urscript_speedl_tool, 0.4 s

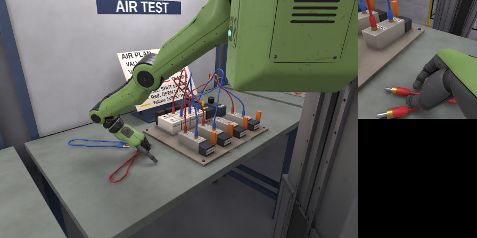R -142 498 858, 24 88 41, 82 4 -57, 0, tips 20 34 125, 18 64 125, 6 33 91, -18 145 97. Base. Camera 1361, 0 39 92, 100 0 0

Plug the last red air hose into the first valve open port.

speedl(in_tool([-0.001, -0.001, -0.006, 0.00, 0.00, 0.00]), a=5)
rq_move(254)
set_thumb([-0.002, -0.002, -0.003])
set_index([0.000, 0.000, 0.000])
set_middle([0.000, 0.000, 0.000])
set_ring([0.000, 0.000, 0.000])
set_base([0.000, 0.000, 0.000])
